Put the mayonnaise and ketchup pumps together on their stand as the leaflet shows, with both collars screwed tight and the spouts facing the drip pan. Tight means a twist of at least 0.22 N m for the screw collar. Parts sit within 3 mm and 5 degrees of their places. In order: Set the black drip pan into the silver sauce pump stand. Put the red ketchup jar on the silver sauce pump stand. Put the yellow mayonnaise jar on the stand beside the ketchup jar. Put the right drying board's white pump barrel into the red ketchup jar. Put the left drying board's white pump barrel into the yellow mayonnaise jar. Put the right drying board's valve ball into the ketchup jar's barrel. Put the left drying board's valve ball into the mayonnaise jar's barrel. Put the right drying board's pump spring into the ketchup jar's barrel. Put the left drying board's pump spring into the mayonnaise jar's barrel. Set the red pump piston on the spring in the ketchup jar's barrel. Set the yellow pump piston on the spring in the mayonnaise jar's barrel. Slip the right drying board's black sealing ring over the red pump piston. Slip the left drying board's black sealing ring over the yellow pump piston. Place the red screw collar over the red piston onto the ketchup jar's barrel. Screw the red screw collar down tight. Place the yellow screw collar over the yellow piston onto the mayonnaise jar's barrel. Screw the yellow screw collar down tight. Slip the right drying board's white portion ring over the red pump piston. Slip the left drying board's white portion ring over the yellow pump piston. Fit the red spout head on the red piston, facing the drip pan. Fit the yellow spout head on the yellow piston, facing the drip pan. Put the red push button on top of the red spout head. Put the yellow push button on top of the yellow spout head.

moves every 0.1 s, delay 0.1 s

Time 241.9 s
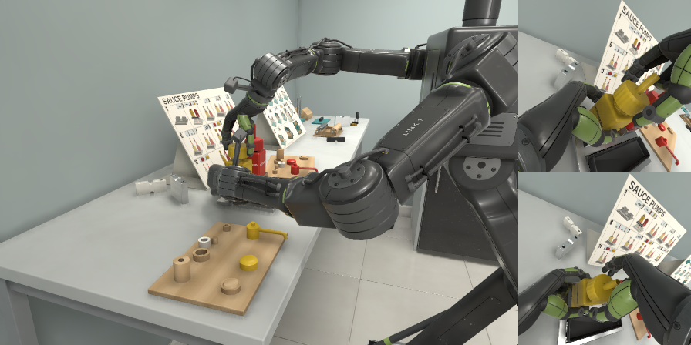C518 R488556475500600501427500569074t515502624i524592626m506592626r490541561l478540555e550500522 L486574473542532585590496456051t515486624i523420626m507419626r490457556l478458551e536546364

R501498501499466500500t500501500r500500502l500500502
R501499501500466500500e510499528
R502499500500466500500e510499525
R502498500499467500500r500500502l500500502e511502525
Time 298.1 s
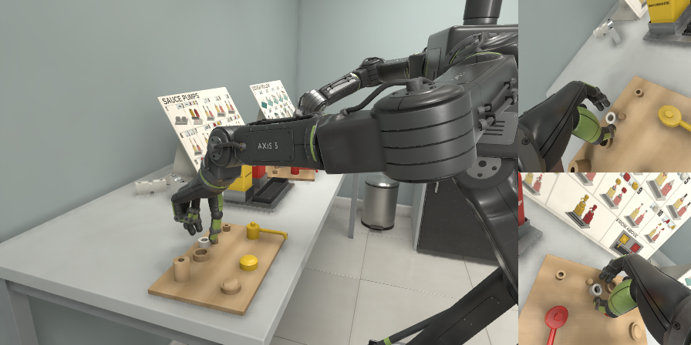C518 R521584547500600500411500546036t515521624i524573625m506573625r490540566l479539560e603513578 L473584409500600500574500433036t515479624i524427625m506427625r490460566l478461559e543519340

R501508500 L501507500
L501504500
hold
hold
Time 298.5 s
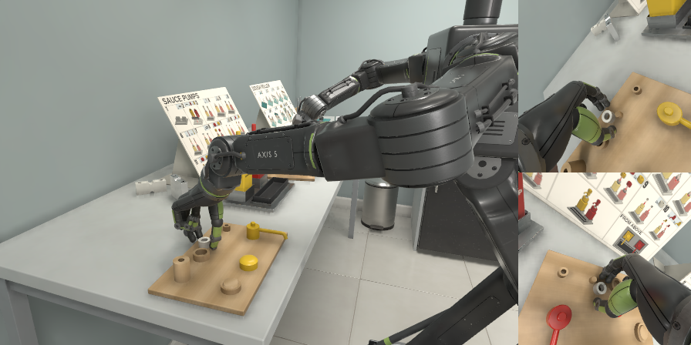C518 R521587547500600500411500546037t515521624i524573625m506573625r490540566l479539560e603514578 L473587409500600500574500433037t515480624i524427625m506427625r490460566l479461559e542520340

hold
Rt500511500i500488500m500488500 Lt500488500i500512500m500511500
hold
Rt500511500i500488500m500488500 Lt500488500i500512500m500512500
Rt500503500 Lt500496500m500505500
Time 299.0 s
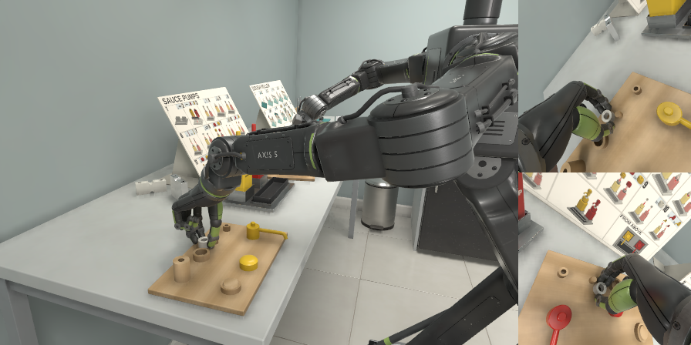C518 R521586547500600500411500546018t515529625i524563626m506562626r490540566l479539560e603514578 L473587409500600500574500433018t515470625i524438626m506437625r490460566l479461559e542520340

Rt501502499i499498499m500499499r500500499 Lt500499499i500502499m500500499r500500499
Rt501507498i499496498m500499498r500500497l500500498 Lt501494497i499503498m500501498r500500498l500500499
Rt501509497l500500497 Lt501491497m500502498r500500497l500500497
Rt501510498i499494499m500497499r500500497 Lr500500497l501500497
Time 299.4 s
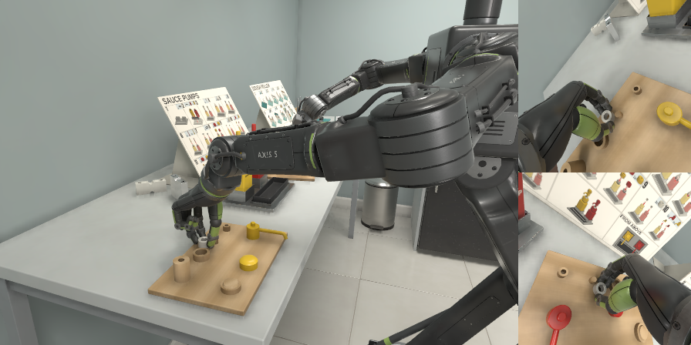C518 R521586547500600500411500546017t515529624i524562626m506561625r490540565l479539559e603514578 L473587409500600500574500433017t515470624i524439625m506437625r490460565l479461559e542520340

Rt501509498r500500497l501500497 Li499504499m500504499r500500497
Rt501508498i499493498m500496499r500500497 Li499505499r500500497l501499498
Rr500500497l501501498 Lr500500497l500500498
Rr500500497l500500498
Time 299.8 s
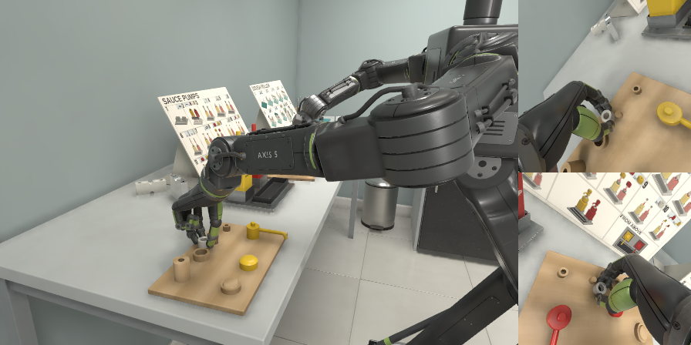C518 R521586547500600500411500546016t514530624i524562626m507561625r490540561l479539555e603514578 L473587409500600500574500433016t515470624i524438625m506438625r490460561l479460555e542520340

Lr500500497l500500498
R501496500t502509498r500501497l500500498 L501496500
R501491500 L501492500
R501486500 L501488500m500503499r500499498l500499498
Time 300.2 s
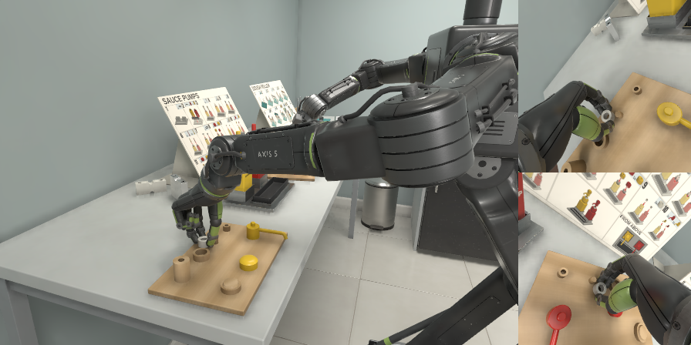C518 R521585547500600500411500546016t515530624i524562626m507560625r490541558l479540553e603513578 L473585409500600500574500433016t515470624i524438625m506438625r490460559l479460553e543519340

R500483500r499501499l500501499 L502486500
R499481498500498500500e500491501 L502485500499501500500
R498479496500496500500e500489501 L501484501r499499499l500499499e498493500
R497474492500493500500r500501499l500501499e500488501 L501482502500501500500
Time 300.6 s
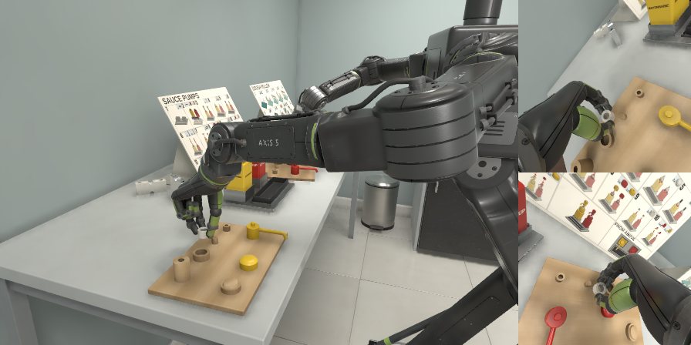C518 R520579546500600500410500544016t515530624i524562626m507560625r490541557l479541552e604511578 L473581409500600500574500433016t515470624i524438625m506438625r490459557l479459552e543518339

R494468486500489500500e497487500 L501477503501503500500
R491462481500486500500e495485499 L502474503500504500500r500499499e499497500
R490458479499484500500e493484498 L501473503500504500500e497493501
R489454478499483500500e492482497 L501471505500504500500
